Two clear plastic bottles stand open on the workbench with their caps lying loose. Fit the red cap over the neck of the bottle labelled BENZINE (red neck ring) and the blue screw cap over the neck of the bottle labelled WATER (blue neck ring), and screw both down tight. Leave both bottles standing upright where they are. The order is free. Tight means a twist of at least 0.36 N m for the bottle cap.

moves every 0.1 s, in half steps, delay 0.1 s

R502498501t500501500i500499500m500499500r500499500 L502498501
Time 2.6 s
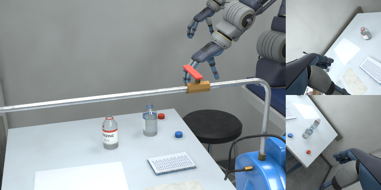C523 R559613685500600500403500476081t513490603i518589604m503589605r489590602e657536678 L541613551500600500597500524080t513510603i518411604m503411605r489410602e634528581

R500502496500496500500t500511501i500488501m500488500r500488500 L498502503502500501500
R498510487500492500500i500486501 L493506508506502501500
R491522474500484500500t500514501i500487501m500488500r500489500 L485516514512506500500
R487534463500474500500t500512500i500490500m500489500r500489500 L477526521517508498500
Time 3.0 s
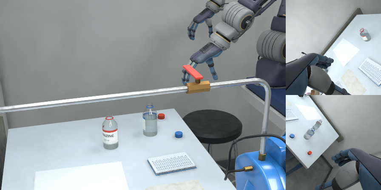C523 R558616682500600500405500470063t513501605i518575606m503578605r489578602e654536681 L539614553500600505598499522080t513510603i518411604m503411605r489410602e631528580

R483542453500468500500t500511500i500495500m500497500r500494500 L466536527523508499500
R479544447500466500500t500504500m500495500r500496500 L460540530528510500500
R479546444499464502500t500510499i500495499m500496499r500497500 L456544528529512498500
R479546444499464502500t501523496i500487499m500491499 L455544527528512500500
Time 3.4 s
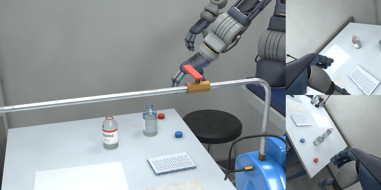C523 R553625672500600500414500449049t513510605i518570606m503572605r490572602e646537689 L531622559502598521599495515080t513510603i518411604m503411605r489410602e622530576

R478544446500464500500t500507500i500496500m500498500r500498500 L453544526530512501500
R479544444500464500500t500492501i500504501 L454544525531510499500
R479544444500464500500 L454546525531510499500
R479544444500464500500i500505500 L453546526530512501500
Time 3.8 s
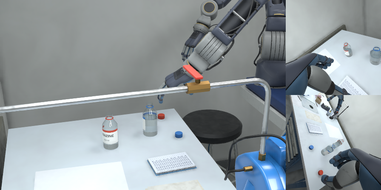C523 R548635660500600500431500428039t513516605i518566606m503568605r490570602e630541700 L521632565506591542599491505080t513510603i518411604m503411605r489410602e606537566

R477544443499464502500 L456546526528512500500
R477544443499464502500 L457548527528510500500
R479544444502466501500 L456548528530510501500
R479544444502466501500 L456548528531512499500
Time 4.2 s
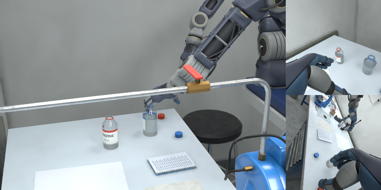C523 R542647646500600500456500410047t513510605i518569605m503569605r490570602e604550706 L509644572511578562599491493080t513510603i518411604m503411605r489410602e589553553

R479546444500464500500 L458548529529512498500
R480548445500464500500 L462550534528510500500
R479548447499464502500 L465550538528510500500
R478548449499464502500 L468548540531512499500
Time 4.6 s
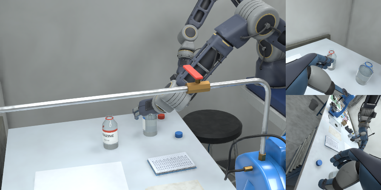C523 R538656635500600500479500402047t513510605i518569605m503569605r490570602e589558706 L501654579517565574598492484080t513510603i518411604m503411605r489410602e579566548

R480550450500464500500 L473548544531512499500
R482550451500464500500 L477548549528510500500
R481554452500464500500 L483546555528510500500
R483558453500464500500e429596487 L490544559528510500500
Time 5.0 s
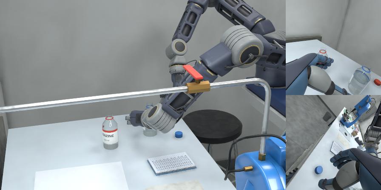C523 R532670623501600500510500401047t513510605i518569605m503569605r490570602e566575701 L495665591526544586596497472080t513510603i518411604m503411605r489410602e567591545

R485560457500470500500e442632513 L498542561522508498500
R486560464499482502500e458652525 L504534562513504501500
R490548474501492503500e476628518 L509524549506502501500
R494532485e489584507 L510516535
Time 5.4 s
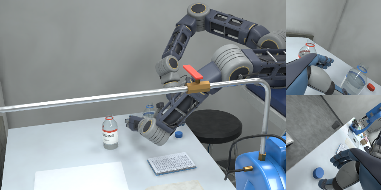C523 R529682615500600500526500403047t513510605i518569605m503569605r490570602e557604704 L495673603530534589595500468080t513510603i518411604m503411605r489410602e563602548

R497516494e496540502 L505508519
R499506497e499516502
Re498506499 L503498499
L503498499
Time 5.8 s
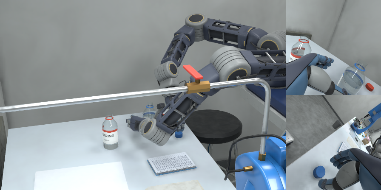C523 R528685614500600500526500403047t513510605i518569605m503569605r490570602e556609704 L496674606530534589595500468080t513510603i518411604m503411605r489410602e563603549

hold
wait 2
R504496500 L503494499
hold
R504496500
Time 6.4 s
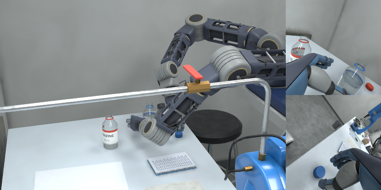C523 R529685614500600500526500403047t513510605i518569605m503569605r490570602e556609704 L496674606530534589595500468080t513510603i518411604m503411605r489410602e563603549

hold
hold
R500504500 L507504511
R502512501 L513510526
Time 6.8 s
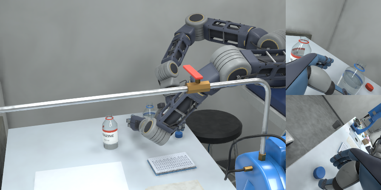C523 R529685614500600500526500403047t513510605i518569605m503569605r490570602e556609705 L496674606530534589595500468080t513510603i518411604m503411605r489410602e563603549

R504516500 L520514541
R503512502 L522516547
R503504502 L515512531
hold
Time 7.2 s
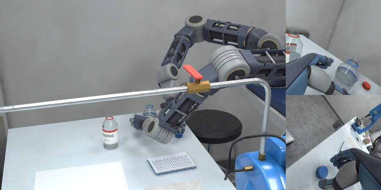C523 R529688614500600500526500403047t513510605i518569605m503569605r490570602e556611704 L500677615530534589595500468080t513510603i518411604m503411605r489410602e562604550

L502498501
hold
R501498498498502499500 L503498502
R501502498498508499500 L505500507
R501508498500514500500 L507504516
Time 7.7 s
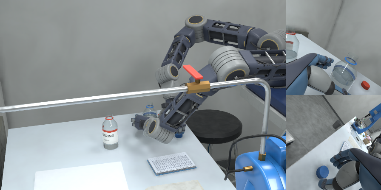C523 R529688614500600499524499403047t513510605i518569605m503569605r490570602e556611705 L500678615530534589595500468080t513510603i518411604m503411605r489410602e562604551

R503518499502524501500 L509508528
R501522498499530502500e501484498 L513510537e493504517
R501518498499526502500e502494501 L512510532
R503512499500520500500 L509506521
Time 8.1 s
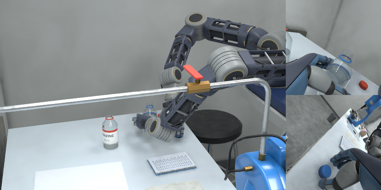C523 R529692614500600499506499400047t513510605i518569605m503569605r490570602e557608705 L502680622530534589595500468080t513510603i518411604m503411605r489410602e561605553

Re500500500 L506502510
hold
hold
hold
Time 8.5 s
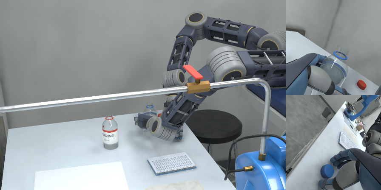C523 R529693614500600499500499400047t513510605i518569605m503569605r490570602e557608705 L502681624530534589595500468080t513510603i518411604m503411605r489410602e560605554

R500500500t500505500i500495500m500495500r500495500 L503498499t500496501i500505501m500505500r500505500
R500502500 L503500499
Rt500505500i500495500m500495500r500495500 Li500506501m500505500r500505500
Rt500505500i500495500m500495500r500495500 Lt500494500i500505500m500505500r500505500
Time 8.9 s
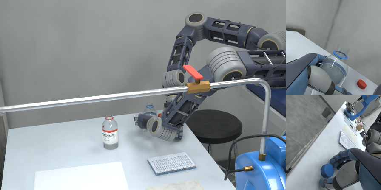C523 R529694614500600499500499400038t513514605i518565606m503564605r490565602e557608705 L502681624530534589595500468078t513507604i518416605m503415605r490415602e560605553

R503498499t500505500i500495500m500495500r500495500 Lt500494500i500505500m500505500r500505500
Rt500505500i500494500m500495500r500495500 Li500504500m500505500r500505500
Rt500505500i500494500m500495500r500494500 Lt500495500i500504500m500505500r500505500
Rt500505500i500494500m500495500r500494500 Lt500494500i500504500m500505500r500505500
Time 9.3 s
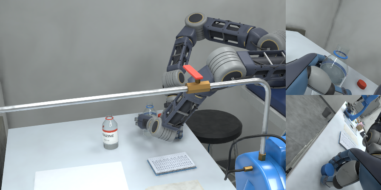C523 R529694614500600499500499400027t513519605i518559606m503558605r490559602e557608705 L502681624530534589595500468066t513500604i518422605m504421605r490421602e560605553

Rt500501500i500499500m500495500r500494500 Lt500494500i500504500m500505500r500505500
Rm500495500r500494500 Lt500495500i500504500m500505500r500505500
Rt500503499i500497499m500499500r500495500 Lt500495500i500504500m500505500r500505500
Rt500510498i500494499 Lt500495500i500504500m500505500r500505500
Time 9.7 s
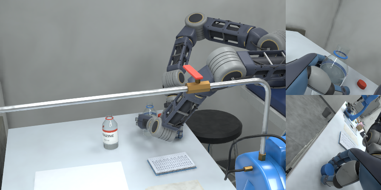C523 R529694614500600499500499400025t513519605i518558606m503554606r490553602e557608705 L502681624530534589595500468055t513494604i518427605m504426605r490426602e560605553

Rt501516496i500491498m500499499 Lt500495500i500505500m500505500r500505500
Rt501517496i499490498m500497499 Lt500495500i500505500m500505500r500505500
Rm500495498 Lt499500500i500505500m500505500r500499500
R502494501t502515496i499489497 Lt500501500i500505500m499500500r500499500
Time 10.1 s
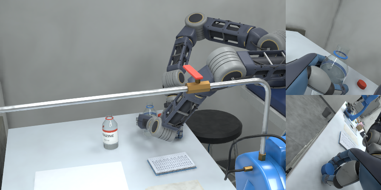C523 R529694614500600499500499400022t512522605i518558606m503555605r490550602e557608705 L502681624530534589595500468046t513491604i517433605m504432605r490430602e560605553

R502484501i500488497 Li500505500m500499500
R504468500 Lt500494500i500502500m500501500r500501500
R506442501t503516496 Lt501486499i500504499m500504499
R509418505 Lt501481498i500507499m500506499r500502500
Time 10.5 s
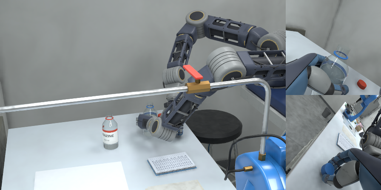C523 R529687614500600500500500400022t512522605i518557606m503555605r490550602e558604706 L502681624530534589595500468044t513490604i518434605m503432605r490429602e560605554

R514402508 Lt501484498r500502500
R521396512 Lt500484498i500509499m500507499r500503500
R527394513 Lt500485498
R532396516
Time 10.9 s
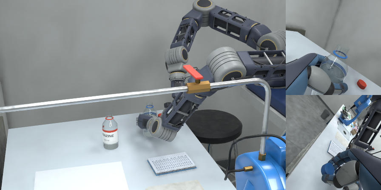C523 R533664616500600500500500400022t513522605i519558606m503554605r490550602e566591710 L502681624530534589595500468042t513488604i518435605m503433605r490430602e560605553

R537398521
R538402522
R538406522 L503500499
R537418521e548472520 L503502499
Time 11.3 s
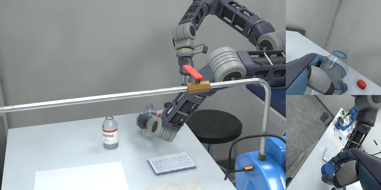C523 R541643621500600500500500400022t513522605i519558606m503554605r490550602e578580716 L503681624530534589595500468042t513488604i518435605m503433605r490430602e560605553

R528442516e533484514 L503504499
R518466508i498487496e518492508 L502506501
R508484502e506498501
L503504499
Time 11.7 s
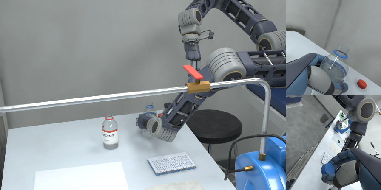C523 R545634623500600500500500400022t513522605i517557606m503554605r490550602e584577718 L502681624530534589595501468041t514488604i518435605m503433605r490430602e560606554

hold
hold
hold
R501494503502502501500 Lt497485498i499508499m500506499
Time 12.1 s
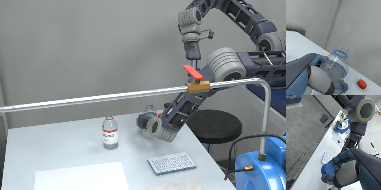C523 R545634623500600500500500400022t513522605i517557606m503554605r490550602e584578718 L502681624530534589595501468041t514488604i518435605m503433605r490430602e560606553

R499488511
R497480521500502500500e518492508
R495472529500502500500e527486509
R494462538500504500500e537478507
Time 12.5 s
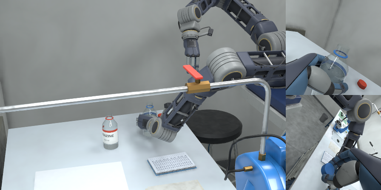C523 R544631628500600500498500400022t513522605i517557606m503554605r490550602e588575719 L502681624530534589595501468041t514488604i518435605m504433605r490430602e560606553

R496452544500504500500e546474508
R499442550500504500500e554466505
R504432555500504500500e563456499
R511424554e570446489
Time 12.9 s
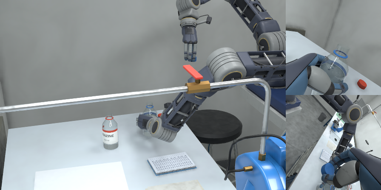C523 R543618638500600500495500400022t513522605i517557606m503554605r490550602e600568721 L502681624530534589595501468041t514488604i518435605m504433605r490430602e560606553

R517420551500502500500e575438478
R522418542t501516495e575432464
R527422529501498498500e569430452
R528430516501494498500e559432439
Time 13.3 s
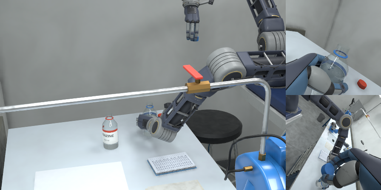C523 R547603647499600500494500400022t513521605i517557606m503554605r490550602e613557716 L502681624530534589595501468041t514488604i518435605m504433605r490430602e560606553

R525438505500494500500e551432430
R522448494500492500500e543436421
R519458488500492500500e531440412 Lt496485498r501503500
R514466483500492500500e524446405
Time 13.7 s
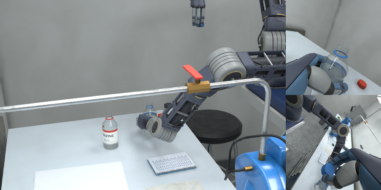C523 R552591647500600500499500400022t512521604i517557606m503554605r490550602e625543701 L502681624530534589595501468041t514488604i518435605m504433605r490430602e560606554

R511472481501490498500e514450402
R506478478501490498500e504458399
R503482474500490500500e499466396
R500486475500490500500e493474399
